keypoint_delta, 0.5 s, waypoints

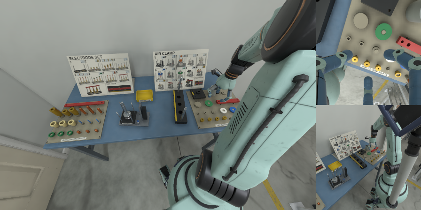R 357 487 420, -1 100 0, 100 1 1, 63, tips 0 -40 146, 35 19 147, -34 19 146. Base. Head -24 54. Camera 1520, 0 81 58, 100 0 0

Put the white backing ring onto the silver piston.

R599543488499501516505500483t500500500i500500500m500500500
